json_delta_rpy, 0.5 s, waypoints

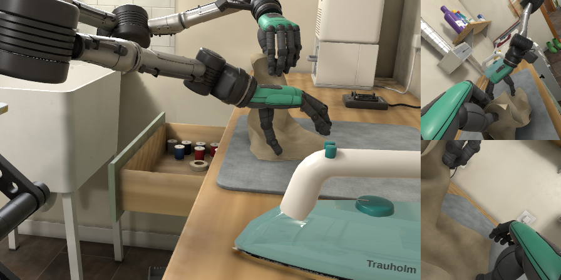R 655 123 216, 44 15 -89, 84 27 46, 73, tips 15 3 124, 21 91 126, 4 91 125, -12 91 122, -27 92 108. L 599 271 317, 13 -33 -94, -29 89 -35, 0, tips 16 -41 125, 22 -53 126, 5 -50 127, -12 -47 122, -28 -49 109. Camera 607 -720 471, -13 94 -31, 99 15 3

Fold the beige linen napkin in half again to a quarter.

{"right": {"position": {"x": 1.0, "y": -1.1, "z": -3.6}, "rotation": {"roll": -0.1, "pitch": -0.2, "yaw": 0.1}, "grip": 0.80, "thumb": {"thumb_x": -2.9, "thumb_y": -3.4, "thumb_z": -0.5}, "index": {"index_x": 0.0, "index_y": 0.1, "index_z": 0.0}, "middle": {"middle_x": 0.0, "middle_y": 0.1, "middle_z": 0.0}, "ring": {"ring_x": 0.0, "ring_y": 0.1, "ring_z": 0.0}, "little": {"little_x": -0.1, "little_y": 1.1, "little_z": -0.4}}, "left": {"position": {"x": 15.3, "y": -27.4, "z": 9.6}, "rotation": {"roll": 7.7, "pitch": 3.0, "yaw": 0.6}, "thumb": {"thumb_x": 5.3, "thumb_y": -41.8, "thumb_z": -25.4}, "index": {"index_x": -3.3, "index_y": 24.6, "index_z": -12.8}, "middle": {"middle_x": 0.6, "middle_y": 15.7, "middle_z": -8.9}, "ring": {"ring_x": 0.0, "ring_y": -0.8, "ring_z": 0.0}, "little": {"little_x": 0.1, "little_y": -0.8, "little_z": 0.0}}}
